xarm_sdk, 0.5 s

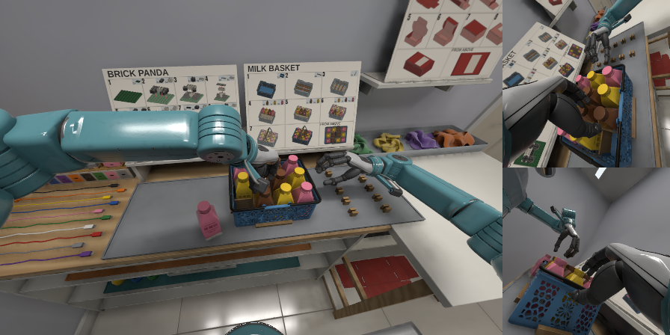R 483 -302 135, 5 84 -55, 24 52 82, 44, tips 15 17 124, 21 76 126, 4 76 125. L 451 -95 182, 3 0 -100, -64 77 -2, 46, tips 15 -16 124, 21 -77 126, 4 -78 125. Camera 169 -15 516, 71 -13 -69, -18 -98 0
right.set_servo_cartesian([482.6, -302.0, 134.6, 123.7, -10.0, 170.1])
right.set_gripper_position(387)
right.move_thumb(14.9, 17.2, 124.3)
right.move_index(20.9, 76.1, 125.8)
right.move_middle(3.8, 75.9, 125.3)
left.set_servo_cartesian([450.8, -95.4, 182.3, -179.0, 1.5, -140.1])
left.set_gripper_position(410)
left.move_thumb(15.2, -16.3, 124.5)
left.move_index(21.2, -77.1, 125.6)
left.move_middle(3.6, -78.1, 125.5)

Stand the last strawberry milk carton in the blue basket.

right.set_servo_cartesian([482.6, -301.8, 134.6, 123.7, -10.0, 170.1])
right.move_thumb(14.8, 17.4, 124.3)
right.move_index(21.4, 76.0, 125.3)
right.move_middle(3.9, 76.4, 125.3)
left.set_servo_cartesian([438.0, -3.0, 194.1, -179.3, 0.7, -129.9])
left.set_gripper_position(413)
left.move_thumb(15.3, -16.0, 124.5)
left.move_index(21.2, -77.8, 125.6)
left.move_middle(3.6, -78.2, 125.4)
